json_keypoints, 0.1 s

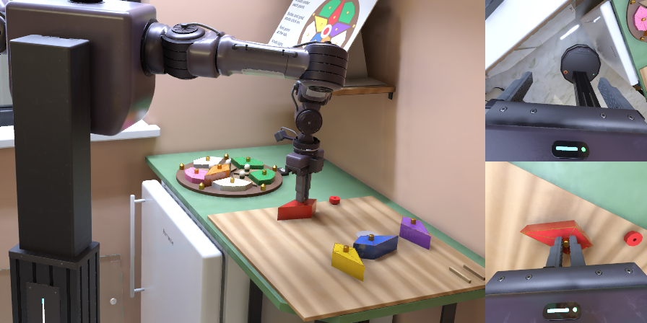R 346 -459 63, 0 0 -100, 92 -39 0, 11. L 358 216 415, 0 0 -100, 0 -100 0, 110. Base. Camera -1447 -763 755, 92 24 -32, 27 -96 5
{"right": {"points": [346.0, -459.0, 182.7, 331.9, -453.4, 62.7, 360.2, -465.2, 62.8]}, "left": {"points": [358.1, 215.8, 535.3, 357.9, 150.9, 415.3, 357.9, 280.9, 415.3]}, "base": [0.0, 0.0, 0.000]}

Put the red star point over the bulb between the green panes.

{"right": {"points": [346.6, -459.3, 188.7, 337.4, -455.5, 68.7, 355.7, -463.4, 68.7]}, "left": {"points": [358.1, 216.1, 535.2, 358.0, 151.0, 415.3, 358.0, 281.0, 415.2]}}
